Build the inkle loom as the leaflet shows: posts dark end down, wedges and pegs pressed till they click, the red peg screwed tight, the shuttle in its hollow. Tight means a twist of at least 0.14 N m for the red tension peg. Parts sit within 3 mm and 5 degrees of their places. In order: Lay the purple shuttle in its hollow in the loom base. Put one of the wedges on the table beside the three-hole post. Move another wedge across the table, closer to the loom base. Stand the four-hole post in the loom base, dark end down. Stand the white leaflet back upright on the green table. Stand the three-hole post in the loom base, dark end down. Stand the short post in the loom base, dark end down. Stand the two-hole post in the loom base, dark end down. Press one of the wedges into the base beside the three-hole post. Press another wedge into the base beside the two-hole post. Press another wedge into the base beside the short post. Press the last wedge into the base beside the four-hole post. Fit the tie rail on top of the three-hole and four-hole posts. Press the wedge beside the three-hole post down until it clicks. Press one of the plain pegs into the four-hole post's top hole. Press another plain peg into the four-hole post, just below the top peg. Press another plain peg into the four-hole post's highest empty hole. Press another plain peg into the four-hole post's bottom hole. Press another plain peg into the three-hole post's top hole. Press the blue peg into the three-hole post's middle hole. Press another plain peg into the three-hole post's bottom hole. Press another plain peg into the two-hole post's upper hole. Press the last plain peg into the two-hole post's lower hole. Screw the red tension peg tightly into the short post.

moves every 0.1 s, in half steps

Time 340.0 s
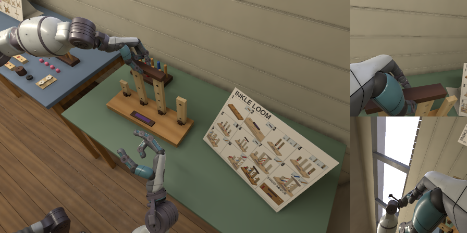C553 R462640327423465554563473572033t521521653i522595655m509554592e432743213 L464638417549581468443502418015t521467653i524420655m509444578e308617425

hold
L499500498
L496500495506496493500
L495500491514492486500t504472491e481504501
L492502490521494482500e477504500
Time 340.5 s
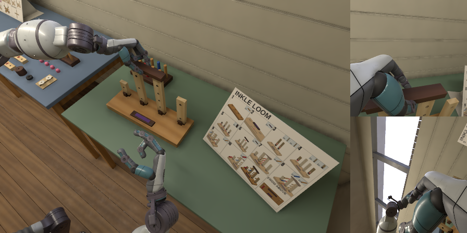C553 R462640327423465554563473572033t521521653i522595655m509554592e432743213 L463638416554580475446510417015t521467653i524420655m509444578e307618426

L494502489525498480500
L495504493518500487500
L497510499
L501506502
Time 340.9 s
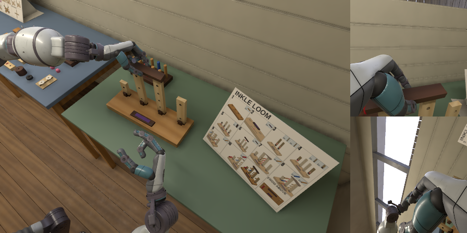C553 R461640327423465554563473572033t521521653i522595655m509554592e431743213 L463639416560578483447523418015t522467653i524420655m509444578e303620426

L503504501
L503500501
L501500504
L502500506
